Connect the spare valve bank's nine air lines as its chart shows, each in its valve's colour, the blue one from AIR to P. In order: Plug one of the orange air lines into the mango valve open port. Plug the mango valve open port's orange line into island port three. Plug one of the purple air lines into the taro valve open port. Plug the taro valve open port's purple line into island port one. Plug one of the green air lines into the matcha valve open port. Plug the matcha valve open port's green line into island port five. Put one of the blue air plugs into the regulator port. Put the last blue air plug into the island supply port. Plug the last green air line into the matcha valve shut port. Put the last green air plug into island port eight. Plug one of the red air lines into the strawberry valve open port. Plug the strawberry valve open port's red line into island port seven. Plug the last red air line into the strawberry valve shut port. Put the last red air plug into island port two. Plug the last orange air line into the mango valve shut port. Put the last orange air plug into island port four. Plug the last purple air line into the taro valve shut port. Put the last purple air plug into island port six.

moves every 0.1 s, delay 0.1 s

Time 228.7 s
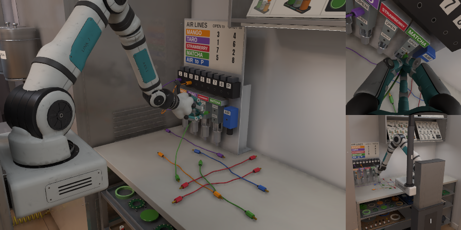C519 R533601556571543556548529417004t500489648i511497648m503505645r493511648l490497648e460491469

R503499500
hold
hold
hold
R501499501501500499500
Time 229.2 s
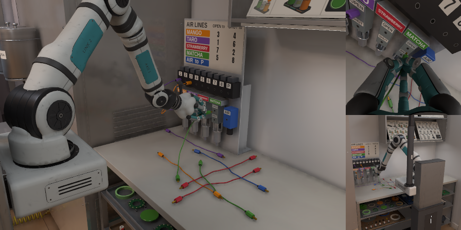C519 R535601557572542556547529417004t500489648i511497648m503505645r493511648l490497648e461493470

R503500503502501498500
R504501504502501497500
R504501504502501497500
R504500502
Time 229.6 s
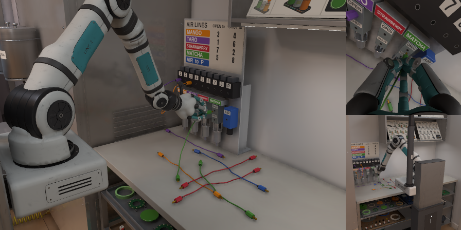C519 R536602559573539556547529417004t500489648i511497648m503505645r493511648l490497648e462495471

R504498501
R503498501
R503499501
R504499502
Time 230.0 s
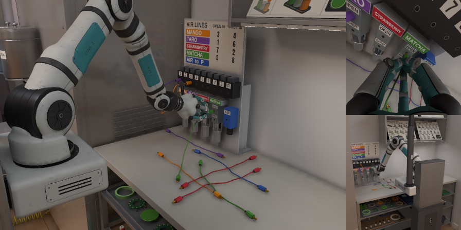C519 R538602560574537556547530417004t500489648i511497648m503505645r493511648l490497648e463496473

R505499502
R504498501r506491494
Rr507488493
hold
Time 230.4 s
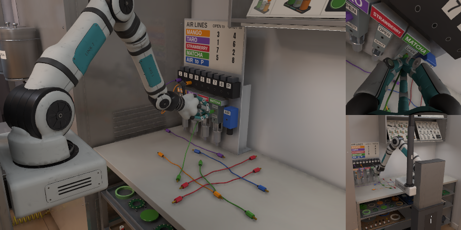C519 R539602561574538556547530417004t500489648i511497648m503505645r493510648l490497648e463497473

Rr507489493
Rt500503498
hold
hold
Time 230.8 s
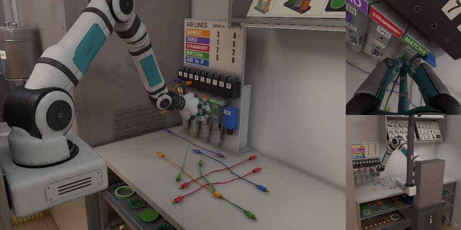C519 R539602561574538556547530417003t500489648i511496648m503505645r493510648l491496648e463497473

R503498501
R505498503500500501500
R507498504
R509497505500499501500
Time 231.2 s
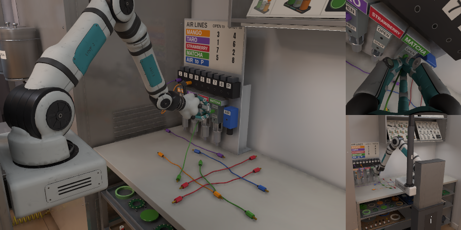C519 R540602562574538556547530417003t500489648i511496648m503505645r494509647l491496648e463497473

R511497506m500498499l507503496
R513497508500500500500m500497499
hold
R511497507m501497501
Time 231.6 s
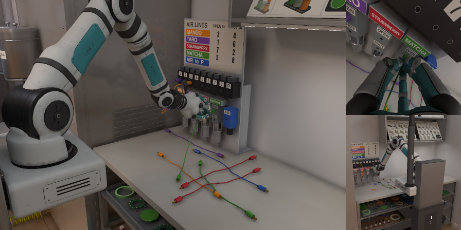C519 R540602562573540556547529417002t500488648i511496648m502504643r493508647l489495648e464497473

hold
hold
hold
hold
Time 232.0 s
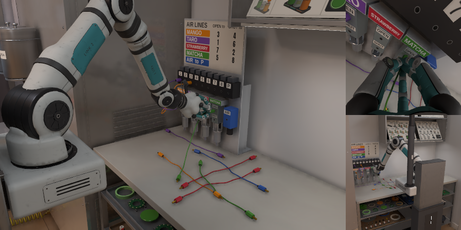C519 R540602562573541555547529417002t500488648i511496648m501503643r492508647l489494648e464497473

hold
hold
hold
R513496508498500503500
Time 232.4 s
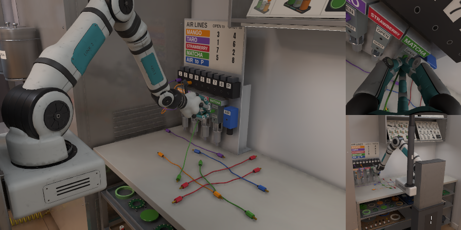C519 R540602562573541555547529417002t500488648i511496648m501503643r492507647l489494648e464497473

R514494509496500506500
R514495509498500504500m503501501
Rm505502502
Rm507503502
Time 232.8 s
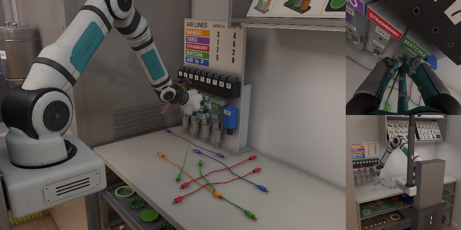C519 R541601562569548553546528416002t500488648i511496648m501503643r491508647l488494649e464495471

R512497508m508503504
Rm509503505
Rt500505498m508500504
hold
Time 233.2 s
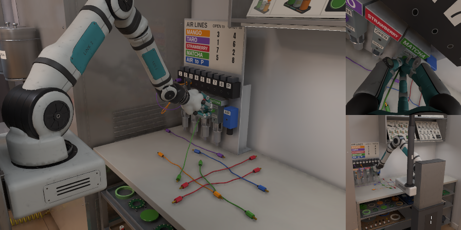C519 R542601563569548553546528415003t500488648i511497648m501503641r492510648l487493649e464495471

hold
hold
R511501504504496495500
R511503504507493492500
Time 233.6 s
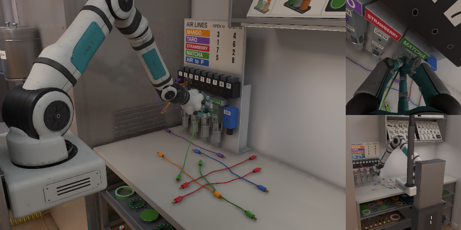C519 R542601563569548553546528415002t500489648i511497648m501503641r492510648l487493650e464495471

R507505505508499491500t500503499m501500503
R505504508507507492500t500504498m500498502
R505501510501510498500t500507496m499497501
R506498511497509505500t500506497
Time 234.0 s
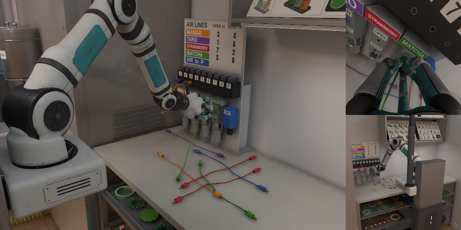C519 R542602563575535556548530417002t500489648i511496648m501502642r492510648l487492650e464499474

R508496509495501508500t500503498m500497501
R509496506496493507500
R509499504500494502500
R508502505503498497500
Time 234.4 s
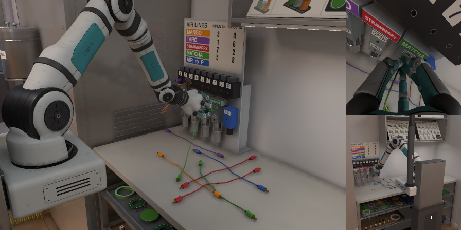C519 R542601563572546553544528415001t500490648i511497648m500502642r492510648l485492650e464496472

Rt500503499m505503503
R506501507502500498500m508505505
Rm510507506
Rm512508508
